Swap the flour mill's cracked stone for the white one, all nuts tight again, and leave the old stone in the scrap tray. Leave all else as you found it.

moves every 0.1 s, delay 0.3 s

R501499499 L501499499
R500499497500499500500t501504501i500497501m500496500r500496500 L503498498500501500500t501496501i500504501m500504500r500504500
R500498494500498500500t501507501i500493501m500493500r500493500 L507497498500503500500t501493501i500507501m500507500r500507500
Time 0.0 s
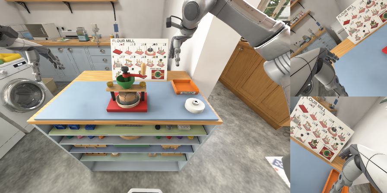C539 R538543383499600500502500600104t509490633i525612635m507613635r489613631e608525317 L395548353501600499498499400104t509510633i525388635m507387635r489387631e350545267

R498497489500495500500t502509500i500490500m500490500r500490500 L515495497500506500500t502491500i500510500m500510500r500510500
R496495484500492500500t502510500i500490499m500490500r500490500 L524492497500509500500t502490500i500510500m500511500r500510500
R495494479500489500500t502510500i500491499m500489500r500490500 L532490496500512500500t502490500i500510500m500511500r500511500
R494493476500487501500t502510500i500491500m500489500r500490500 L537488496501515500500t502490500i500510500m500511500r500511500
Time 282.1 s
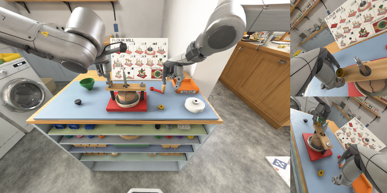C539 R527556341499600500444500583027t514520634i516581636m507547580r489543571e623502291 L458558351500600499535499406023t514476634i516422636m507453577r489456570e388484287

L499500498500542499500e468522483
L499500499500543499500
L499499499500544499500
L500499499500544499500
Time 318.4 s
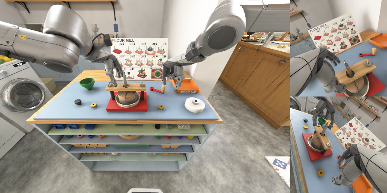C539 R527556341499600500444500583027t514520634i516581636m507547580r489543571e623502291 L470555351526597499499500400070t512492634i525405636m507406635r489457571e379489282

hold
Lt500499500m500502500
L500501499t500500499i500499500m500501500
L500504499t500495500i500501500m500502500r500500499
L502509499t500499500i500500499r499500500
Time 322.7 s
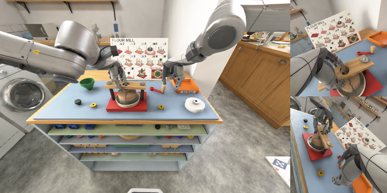C539 R527556341499600500444500583027t514520634i516581636m507547580r489543571e623502291 L473561350526597499499500400043t514479634i525420636m507420635r489453560e380491286

L500493499t501483497e503495498
L500493499t501483497
L501493499t501483497
L500493499t501483497
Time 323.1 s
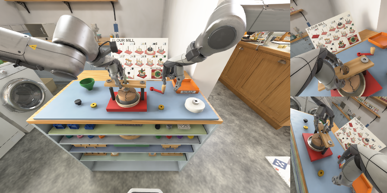C539 R527556341499600500444500583027t514520634i516581636m507547580r489543571e623502291 L473558350526597499499500400043t514480634i525420636m507420635r489453560e380489285

L500492499t501483497
L500492499t501483497
L500494499t501483497
L500496499t501483497
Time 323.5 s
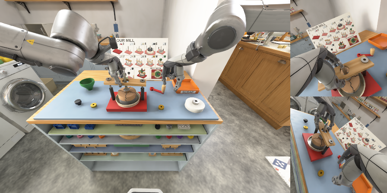C539 R527556341499600500444500583027t514520634i516581636m507547580r489543571e623502291 L473556351526597499499499400043t514480634i525420636m507420635r489453560e381488284

Lt501483497
Lt501483497
L500499498t501483497
Lt501483497
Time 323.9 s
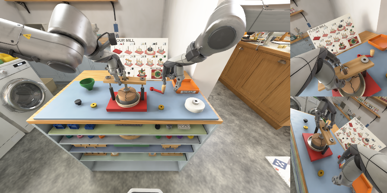C539 R527556341499600500444500583027t514520634i516581636m507547580r489543571e623502291 L473554351526597499499500400043t514480634i525420636m507420635r489453560e381488283

Lt501483497
L500498499t501483497
L500496499t501483497
L500492499t501483497
L500486498t501483497
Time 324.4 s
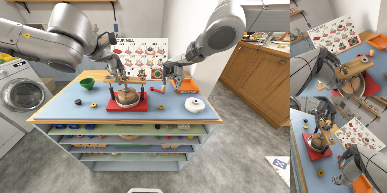C539 R527556341499600500444500583027t514520634i516581636m507547580r489543571e623502291 L473554350526597499499500400043t514480634i525420636m507420635r489453560e381488283

L500479498t501483497
L500474498t501483497
L499471499t501483497e503490491
L499469499t501483497
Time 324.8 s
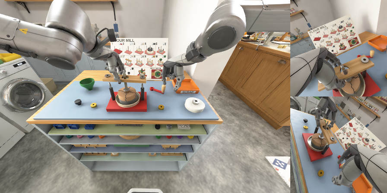C539 R527556341499600500444500583027t514520634i516581636m507547580r489543571e623502291 L473550350526597499499499400043t514480634i525420636m507420635r489453560e381486281

L498470499t501483497
L490478501500503500500t501483497
L480487504501507500500t501483497
L473494505500509500500t501483497
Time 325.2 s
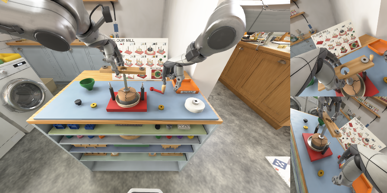C539 R527556341499600500444500583027t514520634i516581636m507547580r489543571e623502291 L472539350526596499499500400043t514480634i525420636m507420635r489453560e382483277

L470497505500509500500t501483497
L470498505500510500500t501483497e484514490
L471499505500510500500t501483497
L474499505500510500500t501483497
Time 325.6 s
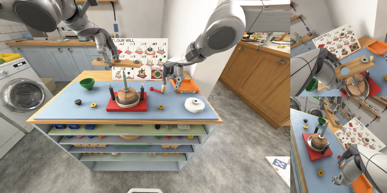C539 R527556341499600500444500583027t514520634i516581636m507547580r489543571e623502291 L464534352526597497490500401043t514480634i525420636m507420635r489453560e375488273

L476500506500510500500t501483497
L480501505500510500500t501483497
L483501504500510500500t501483497
L486501503500510500500t501483497
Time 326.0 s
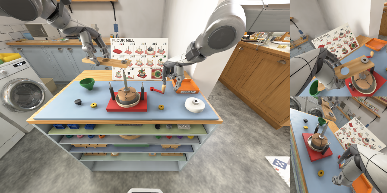C539 R527556341499600500444500583027t514520634i516581636m507547580r489543571e623502291 L453534354526596493475500403043t514480634i525420636m507420635r489453560e369494270

L488501503500510500500t501483497
L489501502500510500500t501483497
L489501503500511500500t501483497
L489502503500511500500t501483497
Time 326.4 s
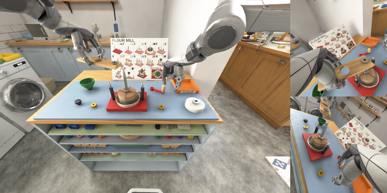C539 R527556341499600500444500583027t514520634i516581636m507547580r489543571e623502291 L446535356524596489461500408043t514480634i525420636m507420635r489453560e366497270

L489502503500510500500t501483497
L489502502500510500500t501483497i500509498
L489501502500510500500t501483497e502501506
L489502503500510500500t501483496
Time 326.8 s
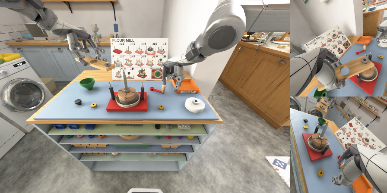C539 R527556341499600500444500583027t514520634i516581636m507547580r489543571e623502291 L441536358523596486447500415043t514480634i525420636m507420635r489453560e366499271

L490502503500510500500t501483496
L489502503500511501500t501483496
L489502503500511500500t501482497
L489502503500510500500t501482497
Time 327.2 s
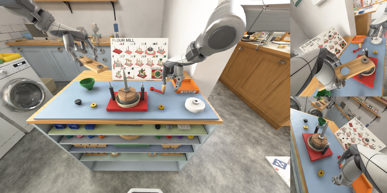C539 R527556341499600500444500583027t514520634i516581636m507547580r489543571e623502291 L436537359520596483436500423043t514480634i526421635m507420635r489453560e366500273

L489502503500510500500t501482497m499508498
L490500502500509500500t501482497
L492500501500508500500t501482497
L494500501500506500500t501482496
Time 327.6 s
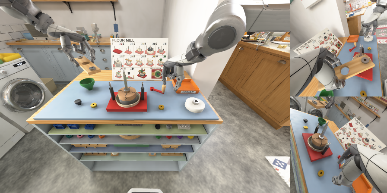C539 R527556341499600500444500583027t514520634i516581636m507547580r489543571e623502291 L431539361518596480425500434043t514480634i526421635m507421635r489453560e366502277

L497500500500504500500t501482496
Lt501482496
L500499499t501483497
Lt501483497
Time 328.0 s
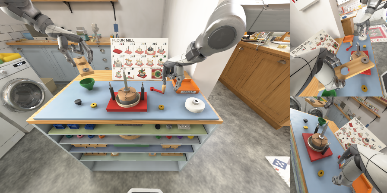C539 R527556341499600500444500583027t514520634i516581636m507547580r489543571e623502291 L428539362516596479418501442043t514480634i526421635m507420635r489453560e367503279

Lt501483497
Rt500499500i500501500 Lt501482497
R499498499500501500500t499496500i500505500 Lt501482497
R497496499500503501500t499492500i500508500 L500499498t501482497
R494492499500507502500t498490500i500510500 L499499498t501482496
R492489499500510503500t498489500i500510500 L499499499t501482496
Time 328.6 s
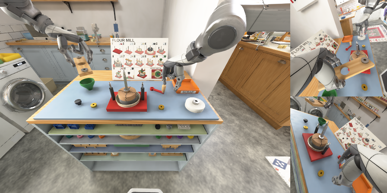C539 R527556341499600500444500583028t514520634i516582636m507547580r489543571e623501291 L427539362515596478418500443043t514480634i526421635m507421635r489453560e367503279

R489487499500513504500t498489500i500511500 L499499499t501482496
R487486500499514505500t498489500i500511500 L498499499t501483497
R485485500499515505500t498489500i500511500 Lt501483497
R486485499500516505500t498490499i500510499 L498499499t501483497
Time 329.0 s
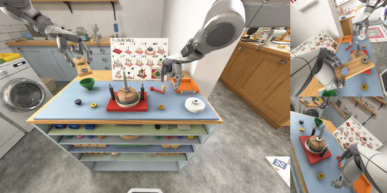C539 R524553341496600500454499589046t512508634i516594636m507547580r489543571e620498292 L427539362515596479418500443043t514480634i526421635m507420635r489453560e367503279

R486485498500516505500t499493499i500507499 L498499498t501482497
R486484498500515504500e479482503 L498498498t501482497i498509498
R486484498499515504500t500498500 L499498499t501482497
R486484498499516505500 L499498499t501482496
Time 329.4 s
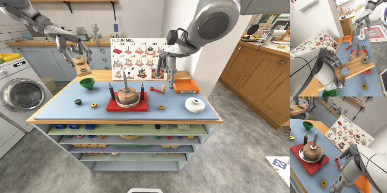C539 R518547342488599500475497597067t509494634i516608635m507547580r489543571e613492293 L426540362515596478418500443043t514480634i526421635m507420635r489453560e367504279

R486485499500516505500 L499499499t501482496
R486485499500515505500 L499499499t501482496
R486485499500515504500 L499498499t501483497
R487485499499515504500 L499498499t501483497
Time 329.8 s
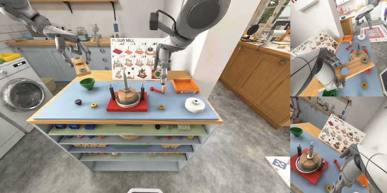C539 R511541341482598502497498600071t509491633i516611635m507547580r489543571e605485294 L425540362515596478418500443043t514480634i525421635m506421635r489453560e367504279

R486487499500515505500e476486500 L499498499t501483497
R485490499501515505500 L498498498t501482496
R484493500502515505500 L498498498t501482496
R484495502503515505500 Lt501482497
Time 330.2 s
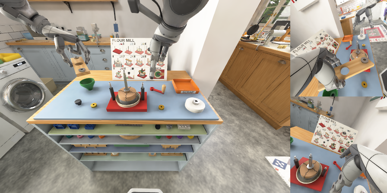C539 R505535342477597506519499598071t509491634i516611635m507547580r489543571e596479294 L424540362515596478418500443043t514480634i525421635m506421635r489453560e367504279

R484498502504515505500 L499499499t501483497
R483500502504515505500 Lt501483497
R482500502504515506500 L499499499t501482497
R481500503504515506500 L499498499t501482497
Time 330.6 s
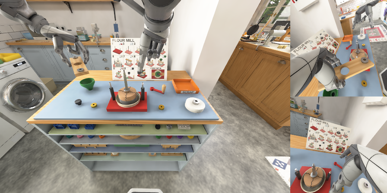C539 R498532343472595514540498592071t509491634i516611635m507547580r489543571e585474295 L423539362515596478418500443043t514480634i525421635m506421635r489453560e366504278

R482500503505515505500 L498498499t501482497
R482500503504515505500 Lt501482496
R483500503504515505500e466495500 L499499498t501482496i500509498
R483502504504514505500 L499499498t501482496
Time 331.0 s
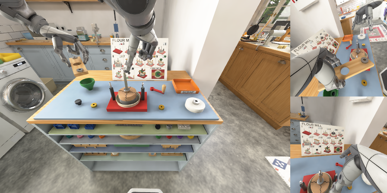C539 R490533345468591526559498581071t509492634i516611635m507547580r489543571e572471296 L422539362515596478418500443043t514480634i525421635m506421635r489453560e366504278

R483508504504514505500 Lt501483497
R484517504503512505500 L499498499t501483497
R490529504502508503500 L499498500t501483497
R496539503 L499499500t501482497
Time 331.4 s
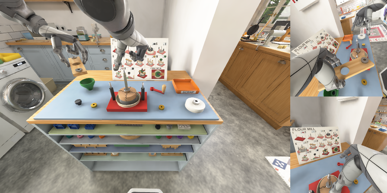C539 R483533347469587537575498566071t509492634i516611635m507547580r489543571e558470296 L421540362515596479418500443043t514480634i526421635m506421635r489453560e366505278

R500541501 L500499499t501482497
R500536500 Lt501482497
R501525499e490509508 Lt501482497
R501516499 Lt501482497
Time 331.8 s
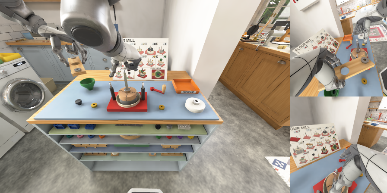C539 R479547349470586542581500559071t509492634i516611635m507547580r489543571e550475301 L420540362515596478418500443043t514480634i526421635m506421635r489453560e366505278

R501507499 Lt501482497
Lt501482496
L501499499t501482496
Lt501482496
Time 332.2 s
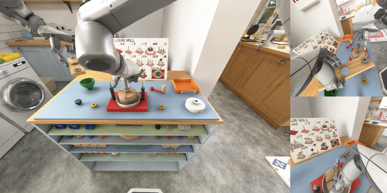C539 R478557349470585542581500559071t509491634i516611635m507547580r489543571e548477303 L420540362515596478418500443043t514480634i526421635m506421635r489453560e366505278

Lt501482497
Lt501482497
Lt501482497
Lt501482497
Lt501482496
Lt501482496
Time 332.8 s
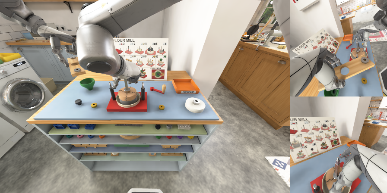C539 R478557349470586542581500559071t509492634i516611635m507547580r489543571e548477303 L420540362515596478418500443043t514480634i526421635m506421635r489453560e366505278

Lt501482496
Lt500482497
R501500499 Lt500482497
R501502500 Lt500482497
R501506500 Lt501482497
R501512499 Lt501482496
R500516499 Lt501482496
R500518499 Lt501482496
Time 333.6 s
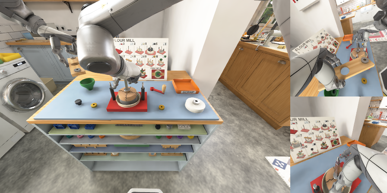C539 R478557350470586542581500559071t509491634i516611635m507547580r489543571e547478304 L420540362515596478418500443043t514480634i526421635m506421635r489453560e366505278

R500515499 Lt500482497m500508499
R501510500 Lt500482497
R501505499 Lt500482496m500508498
R501502499 Lt500482497
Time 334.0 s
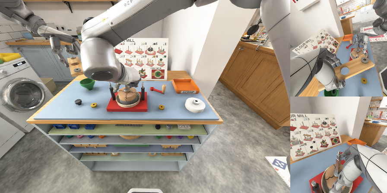C539 R478564350470586542581500559071t509492634i516611635m507547580r489543571e545481306 L420540362515596478418500443043t514480634i526421635m506421635r489453560e366505278

Lt501482497
Lt501482496
Lt501482496
R501500498 Lt501482496
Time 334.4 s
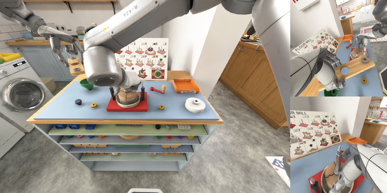C539 R478567350470585542581500559071t509492634i516611635m507547580r489543571e544482307 L420540362515596478418500443043t514480634i526421635m507421636r489453560e366505278

R502502499 Lt501482496
R502504499 Lt501482497
R501505499 Lt501482497
R501506499 Lt501482497
R501505499 Lt501482496
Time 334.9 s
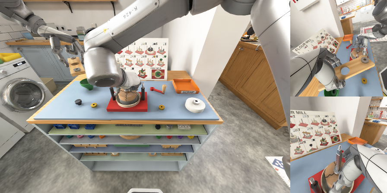C539 R478568350470585542581500559071t509492634i516611635m507547580r489543571e544482307 L420540362515596478418500443043t514480634i526421635m507421636r489453560e366505278

R502505499 Lt501482496
R502505499 Lt501482496
R501505499 Lt501482497i498509499
R501504499 Lt501482497
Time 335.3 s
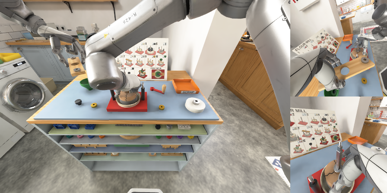C539 R478570350470586542581500559071t509491634i516611635m507547580r489543571e544483308 L420540362515596478418500443043t514480634i526421635m507421636r489453560e366505278

R501504498 Lt501482497
R501503498 Lt501482497i499509498
Lt501482497
Lt501482497
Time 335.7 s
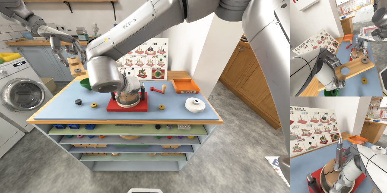C539 R478573350470586542581500559071t509491634i516611635m507547580r489543571e543484309 L420540362515596478418500443043t514480634i525421636m507421636r489453560e366505278

Lt501482496
Rt500501500i500499500 Lt501482496
Rt501505500i500496501 Lt501482496
Ri500494500 Lt501482496
Rt501504500i500494500 Lt501482497
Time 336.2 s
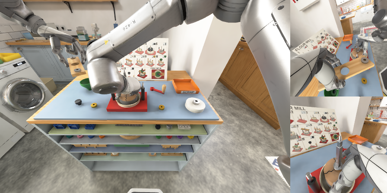C539 R478573350470586542581500559070t509492634i516610635m507547580r489543571e543485309 L420540362515596478418500443043t514480634i525421635m507421636r489453560e366505278

Rt501505500i500495500 Lt501482497
Rt501505500i500495500 Lt501482497
Rt500502500i500499500 Lt501482496
Rt500510501i500489501m500500499r500500499 Lt501482496
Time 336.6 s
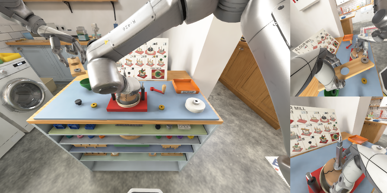C539 R478573350470586542581500559060t510499633i516602635m507547580r489543571e543485309 L420540362515596478418500443043t514480634i525421635m507421636r489453560e366505278

Rt501523501i501477501m500500497r500500497 Lt500482496
Rt501535499i502465499m500500496 Lt500482497
Rt501534499r500500497 Lt500482497
Rt502535498i502465498m500500497r500500497 Lt500482497
Rt502535498i502466498m500500497r500500497 Lt500482496
Rt502535498m500500497r500500497 Lt500482496
